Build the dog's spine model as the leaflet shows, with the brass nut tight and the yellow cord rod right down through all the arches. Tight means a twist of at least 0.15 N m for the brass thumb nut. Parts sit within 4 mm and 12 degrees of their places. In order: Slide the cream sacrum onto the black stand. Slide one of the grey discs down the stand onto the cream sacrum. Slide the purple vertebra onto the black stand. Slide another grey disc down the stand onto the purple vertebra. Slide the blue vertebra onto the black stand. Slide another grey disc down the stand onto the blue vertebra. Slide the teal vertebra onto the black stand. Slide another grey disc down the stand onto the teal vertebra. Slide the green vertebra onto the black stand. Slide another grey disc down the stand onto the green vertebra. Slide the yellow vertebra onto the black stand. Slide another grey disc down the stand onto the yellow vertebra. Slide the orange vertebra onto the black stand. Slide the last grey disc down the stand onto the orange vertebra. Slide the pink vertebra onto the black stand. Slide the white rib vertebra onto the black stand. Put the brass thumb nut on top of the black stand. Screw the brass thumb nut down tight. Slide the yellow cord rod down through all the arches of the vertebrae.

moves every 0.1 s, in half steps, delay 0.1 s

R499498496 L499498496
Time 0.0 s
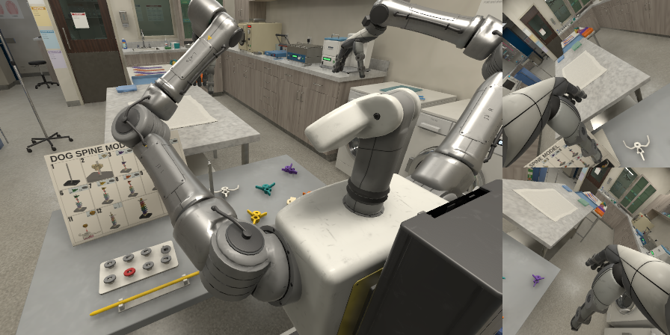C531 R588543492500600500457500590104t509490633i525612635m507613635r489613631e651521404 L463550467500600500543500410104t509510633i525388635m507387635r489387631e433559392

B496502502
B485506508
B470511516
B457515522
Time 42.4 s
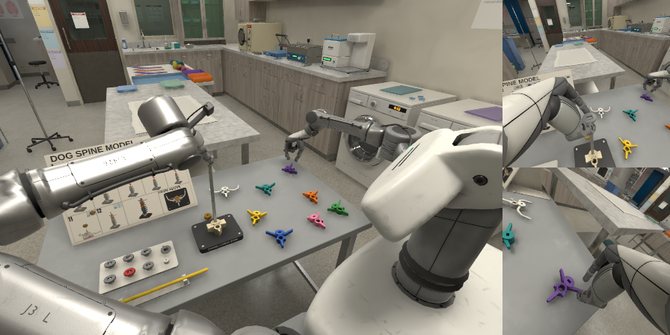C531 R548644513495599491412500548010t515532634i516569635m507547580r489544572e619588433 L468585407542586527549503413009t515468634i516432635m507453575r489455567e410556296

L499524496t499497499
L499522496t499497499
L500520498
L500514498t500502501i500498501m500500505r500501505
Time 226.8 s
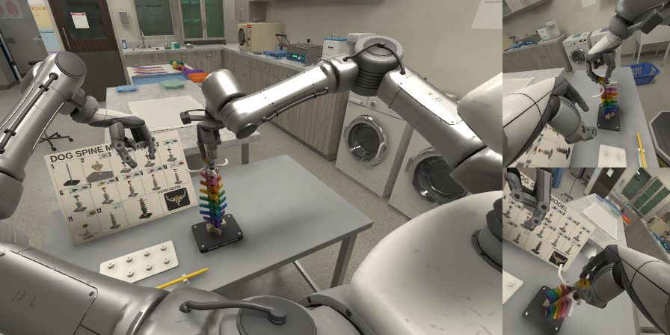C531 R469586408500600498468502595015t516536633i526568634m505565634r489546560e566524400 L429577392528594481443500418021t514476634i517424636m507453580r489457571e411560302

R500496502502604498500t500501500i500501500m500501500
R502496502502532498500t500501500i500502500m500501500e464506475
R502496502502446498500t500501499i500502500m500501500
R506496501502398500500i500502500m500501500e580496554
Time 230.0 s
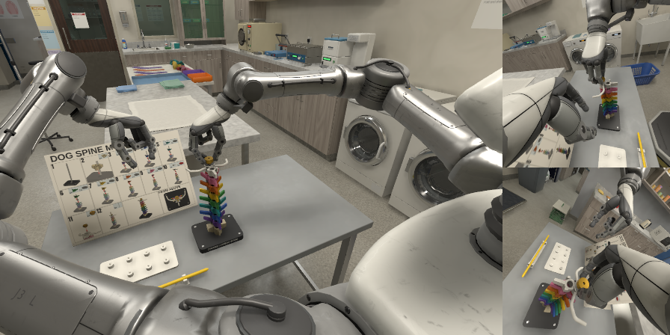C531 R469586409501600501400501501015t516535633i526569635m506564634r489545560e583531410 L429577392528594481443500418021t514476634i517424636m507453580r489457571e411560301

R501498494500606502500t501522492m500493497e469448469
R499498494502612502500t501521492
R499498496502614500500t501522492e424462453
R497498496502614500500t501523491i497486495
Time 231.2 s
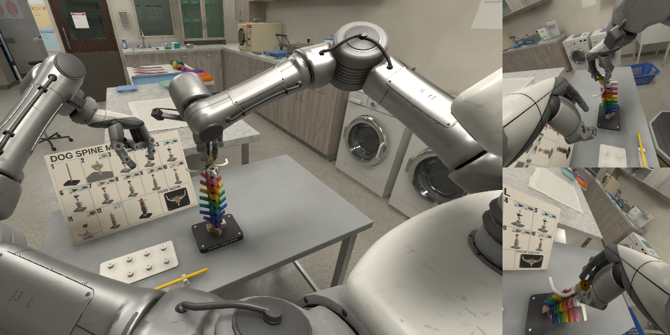C531 R468586408501600500506500600021t515530634i526569635m506566634r489547560e556518390 L429578392528594481443500418021t514476634i517424636m507453580r489457571e411560302

R504496497500384502500e593526564
R502498498498384502500
R502498498498384502500t500500501e572538547
R504496499498388502500m500501500r500499502
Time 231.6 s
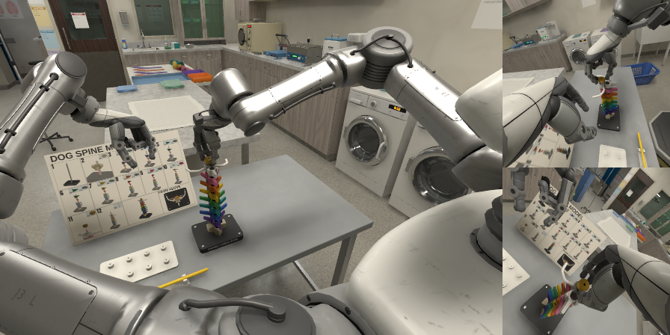C531 R469586408502600500430501571023t515530633i526572635m506568634r489547560e575521403 L429577392528594481443500418021t514476634i517424636m507453580r489457571e411560302

R502494500498394502500
R500494500498398502500e505578532
R500496500498396502500e479618532
R502498502496392503500
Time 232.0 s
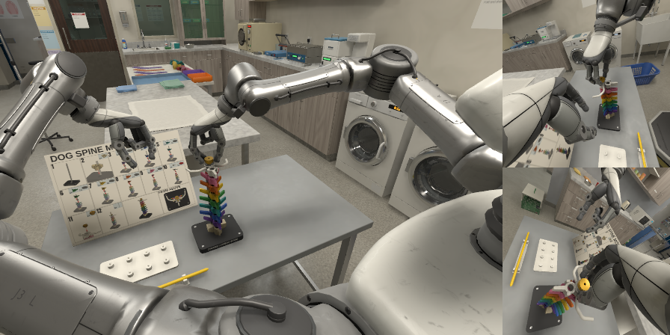C531 R469586408501600502400501492024t515530634i526572635m506569634r489546562e581538412 L429577392528594481443500418021t514476634i517424636m507453580r489457571e411560301

R502500502496390501500t500499500m501501500r500499502
R501498496498386500500t500500501i499500500m501502501r500498509
R501498494498392500500t501504500i499501500m501498501r500498509
R501498496498402498500t501505500
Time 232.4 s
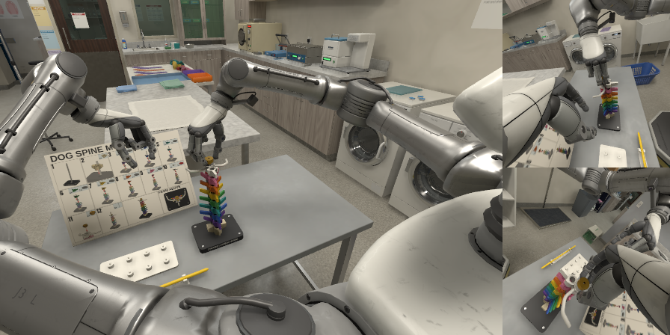C531 R469586409499600501437500423025t515530634i526572635m507571635r489544568e563550407 L429578392528594481443500418021t514476634i517424636m507453580r489457571e411560301

R503498495500420498500t501504500m500496500
R505500493500454498500t500507498i500496499m500497498r500500499
Rt502522492i499489497m499491496r500500497
Rt504536483i498482494m499485492r500500497
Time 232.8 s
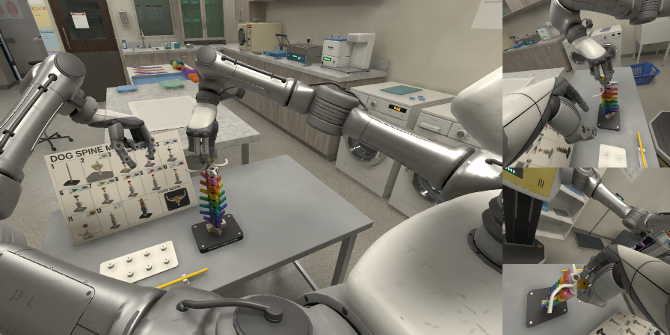C531 R468586409499600500477500403019t516535634i525571635m507568635r489543571e548548397 L429578392528594481443500418021t514476634i517424636m507453580r489457571e411560302

Rt505538481i497482494m499483492r500500497
R505496493500514498500t504538481i497481493m499482491r500500497e511496506
R505496493502552500500t504537481i497480493m500483492r500500497e566494548
R507496495500586500500t504537481m501485493r500500497
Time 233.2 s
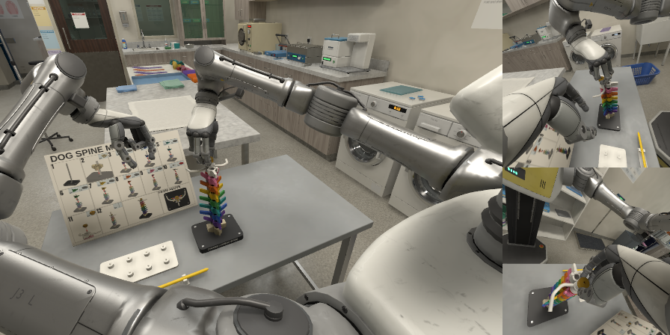C531 R468586409500600500474500403015t516537633i525570634m505565634r489544567e549548398 L429578392528594481443500418021t514476634i517424636m507453580r489457571e411560301

R509496494498604502500t503534483i498482494m501489495r500501497
R507496493498610502500t503532485i498483495m500489495r500501497
R505496491499610504500t503531486i497484495r500501497e591450526
R503496491499606504500t502528488i497486495m499490496r500501498e563428504
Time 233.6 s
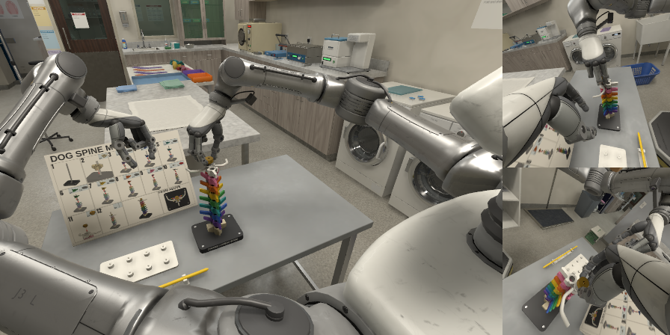C531 R469586409501600501412502452014t516537633i527570635m507565634r489544562e578541412 L429577392528594481443500418021t514476634i517424636m507453580r489457571e411560301

R503498491498602502500t502526490i497487496m499492497
R501498492500600502500t501524490i497488496r500502499
R499498494500602502500t501524490m501493497
R499498494500606502500t501524491
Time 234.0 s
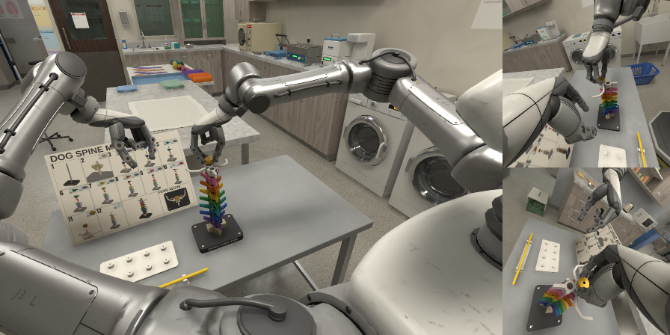C531 R470586409501600500403501524015t516536633i526570635m506565634r489546561e582526408 L429577392528594481443500418021t514476634i517424636m507453580r489457571e411560301

R497496496502612502500t502527489i498486496m500492497
R497496496502614502500t502530487i497485495m500491496e417464450
R496496499502616500500t502530487
R496496501502616500500t502530488i497486496m500492497
